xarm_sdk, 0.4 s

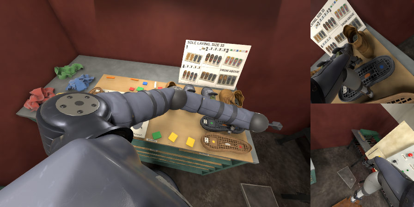R 423 -422 364, 0 0 -100, 91 -42 0, 96, tips 15 -12 123, 21 106 124, 4 106 125, -13 107 122, -28 104 102. L 600 -28 61, -1 0 -100, -84 -55 1, 95, tips 15 8 124, 22 -101 126, 4 -101 125, -12 -102 121, -28 -102 104. Base. Head 45 53. Camera 103 51 642, 42 42 -80, 70 -71 0
right.set_servo_cartesian([422.6, -421.7, 363.7, 179.9, 0.1, 64.9])
right.set_gripper_position(850)
right.move_thumb(15.0, -12.0, 123.1)
right.move_index(21.1, 105.7, 124.2)
right.move_middle(4.0, 106.2, 125.3)
right.move_ring(-12.5, 106.7, 121.6)
right.move_little(-28.1, 104.4, 102.2)
left.set_servo_cartesian([600.2, -28.3, 60.9, 179.7, 0.1, -56.7])
left.set_gripper_position(837)
left.move_thumb(14.9, 8.3, 124.2)
left.move_index(21.5, -101.1, 125.8)
left.move_middle(4.2, -101.4, 125.4)
left.move_ring(-12.5, -102.1, 121.5)
left.move_little(-28.2, -101.6, 103.9)
base.move(0.0, 0.0, 0.0)
head.move(44.7, 53.4)

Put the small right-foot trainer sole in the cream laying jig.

right.set_servo_cartesian([422.5, -421.5, 363.8, 179.9, 0.1, 64.9])
right.move_thumb(14.9, -11.9, 123.1)
left.set_servo_cartesian([599.9, -27.9, 47.4, 179.8, 0.0, -56.7])
left.move_thumb(14.8, 8.2, 124.2)
left.move_index(21.5, -101.0, 125.8)
left.move_middle(4.3, -102.1, 125.2)
left.move_little(-28.1, -101.8, 104.0)
